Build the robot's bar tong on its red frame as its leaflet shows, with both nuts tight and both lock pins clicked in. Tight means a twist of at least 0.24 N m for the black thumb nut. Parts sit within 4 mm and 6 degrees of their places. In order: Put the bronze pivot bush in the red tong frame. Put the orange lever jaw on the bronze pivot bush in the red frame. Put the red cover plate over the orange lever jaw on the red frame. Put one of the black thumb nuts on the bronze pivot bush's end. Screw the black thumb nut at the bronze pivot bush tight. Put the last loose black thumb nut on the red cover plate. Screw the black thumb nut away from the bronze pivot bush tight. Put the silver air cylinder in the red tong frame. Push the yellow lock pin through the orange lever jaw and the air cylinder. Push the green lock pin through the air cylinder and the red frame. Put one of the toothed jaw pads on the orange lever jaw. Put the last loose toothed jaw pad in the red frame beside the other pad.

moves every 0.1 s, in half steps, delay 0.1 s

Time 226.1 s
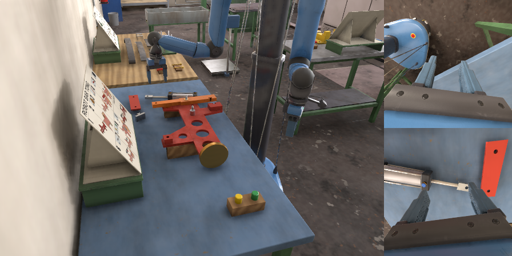C531 R449652618500600500407500462078e526609632 L601652498500600500457500410046e621609573

B494479536
B496484528
B497489520
B498494511
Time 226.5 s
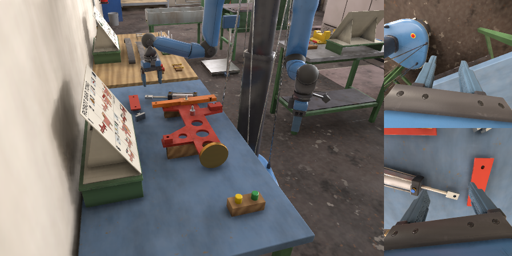C531 R444652612500600500411500454078e520609632 L607652505500600500466500406046e620609582

hold
hold
hold
hold
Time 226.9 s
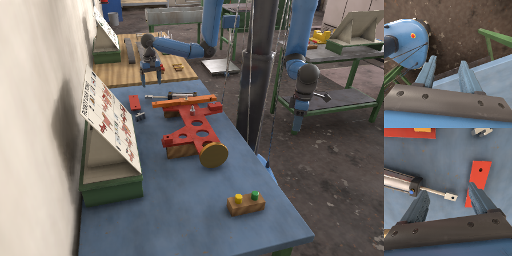C531 R444652610500600500411500453078e520609632 L608653505500600500466500406046e620609583

hold
R479512505500504500500
R457526508500510500500
R434540509500516500500
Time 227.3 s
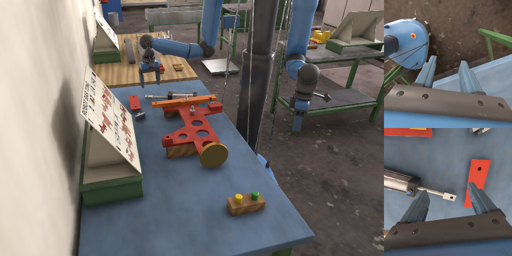C531 R439655612500600500410500457078e516609632 L608652506500600500466500406046e620609583

R414552512500520500500
R408560514501522502500
R414560512501522502500
R442554508
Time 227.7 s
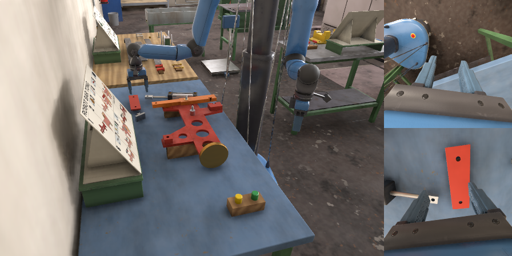C531 R420668614501600500404501472078e499605629 L607652505500600500466500406046e620609583

R472542505499504503500
R491522501
R500506500
R502500499500500500500
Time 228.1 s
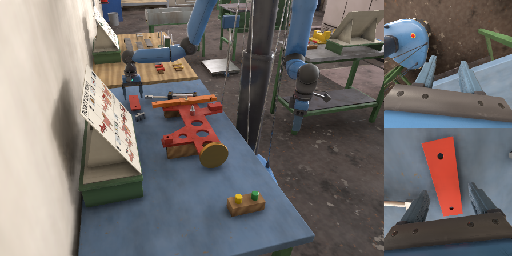C531 R417674615500600500404500474078e495604629 L607652506500600500466500406046e620609583

hold
hold
hold
hold
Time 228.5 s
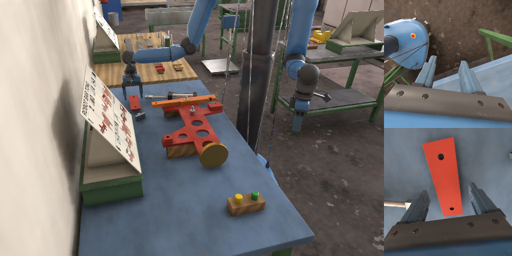C531 R417674615500600500404500474078e495604628 L607652506500600500466500406046e620609583

hold
hold
hold
R502512499
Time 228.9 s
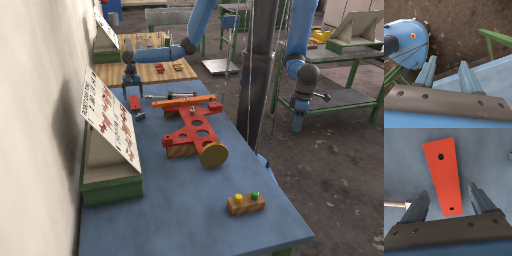C531 R417674615500600500404500474078e495604628 L607652506500600500466500406046e620609583

R504524499
R504528499
R503526501500500500460
R501518502500500500460
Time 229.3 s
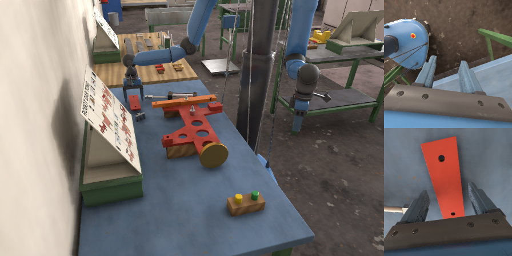C531 R417680615501600500404501474078e494604628 L607652506500600500466500406046e620609583

R500508500501500502460
R500502500
R500500500500500500460
R500500500500500500460
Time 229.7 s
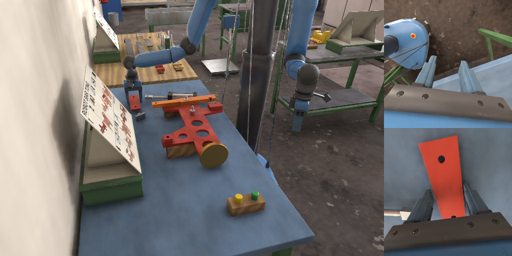C531 R417681615500600501404500474054e494604628 L607652506500600500466500406046e620609583

R500500500500500500490
R500500500500500500490
R500500500500500500490
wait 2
R509478496
R522454490
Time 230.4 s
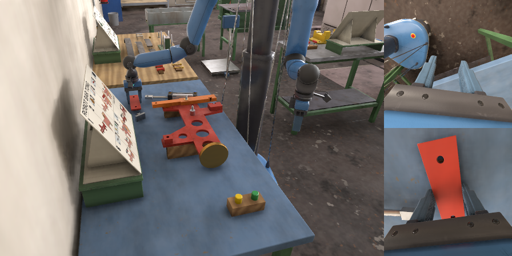C531 R418680614500600501404500474054e496604628 L607653506500600500466500406046e620609583

R546434476
R573422465500502500500
R586424459
R587434458
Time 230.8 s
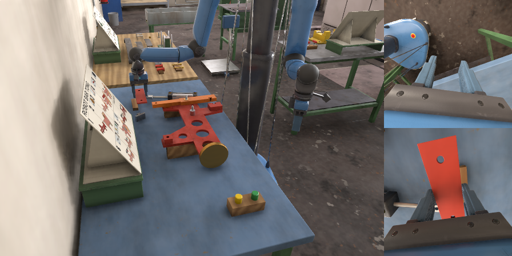C531 R432664607500600501403500474054e510608629 L607652506500600500466500406046e620609583

R580454458499502498500
R577470457
R587476453
R601478449500502500500
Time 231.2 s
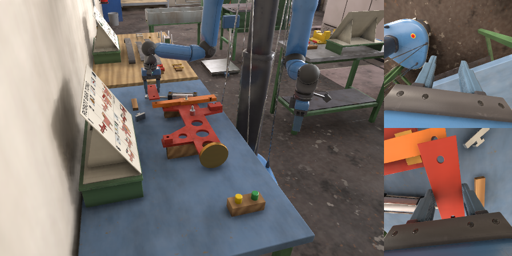C531 R451657597500600501403500475054e522609633 L607652505500600500466500406046e620609583

R607478447500504500500
R605476445500504500500
R604476446
R601478446
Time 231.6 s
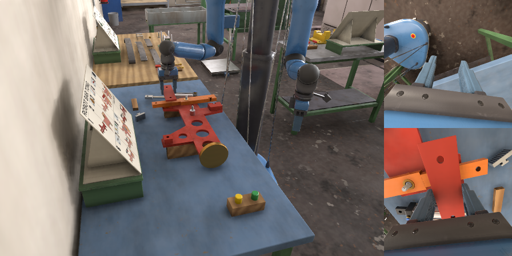C531 R474652585499600501403499478054e530608640 L608652505500600500466500406046e620609583

R599482447
R592490450
R567504464
R539514479
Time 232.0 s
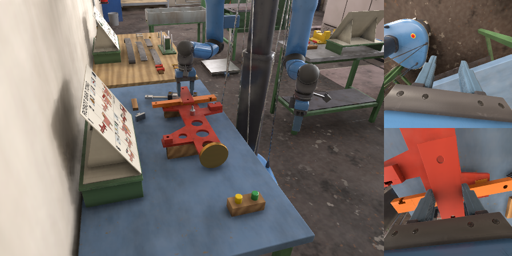C531 R493651575499600501403500478054e529608645 L607652505500600500466500406046e620609583

R517512489
R505502497
hold
hold
R500500500500496500500
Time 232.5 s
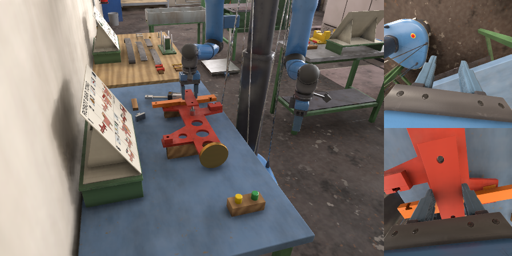C531 R495653574500600501403500478054e529608645 L607652505500600500466500406046e620609583

R502506499500492500500
R502508499
R501506502
R501506502
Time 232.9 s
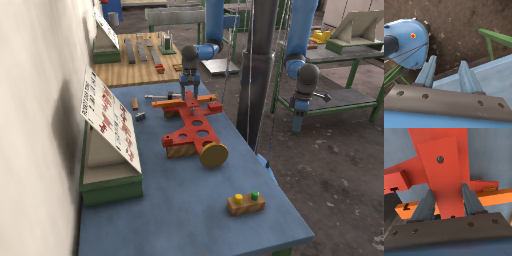C531 R495655574500600501403500474054e529608645 L607653505500600500466500406046e620609583

R503506501
R503502501
hold
hold
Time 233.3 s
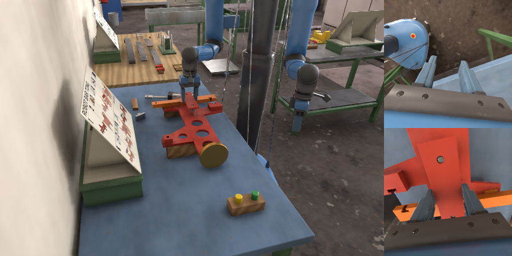C531 R495657574500600501403500474054e529608646 L607652505500600500466500406046e620609583

R501508502
R501520502
R501520502
R501516502500500500516
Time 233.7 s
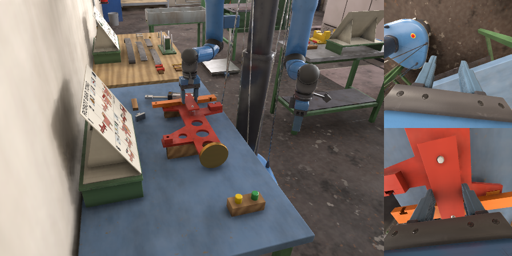C531 R495660574500600501403500474054e529608646 L607653505500600500466500406046e620609583

R501508502
hold
hold
hold
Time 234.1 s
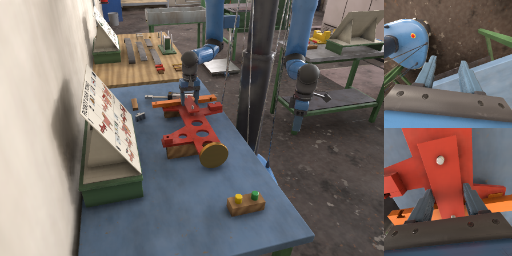C531 R496662574500600501403500474070e529608646 L607652506500600500466500406046e620609583

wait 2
R500500500
hold
R500500500
hold
R500498500
R496484501500498500500
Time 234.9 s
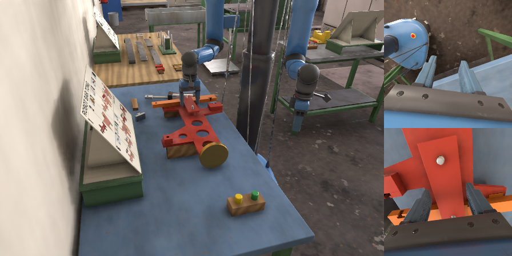C531 R496662574500600501403500474070e529608646 L607653506500600500466500406046e620609583

R486470500500494500486
R457470500503480501500
R425476503506466501500
R401484504507454503500
